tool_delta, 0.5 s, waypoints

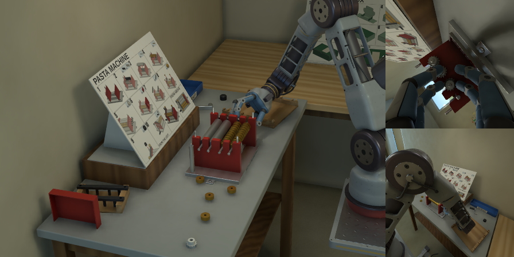R 109 900 1761, -67 29 -68, 54 82 -19, 21, tips 18 -19 146, 18 18 146, -18 20 146, -18 -20 146. Base. Camera 976, -2 46 89, 100 5 0

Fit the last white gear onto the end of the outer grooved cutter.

R506497485500499500505t500499500i500503500m500502500r500497501 B500500500
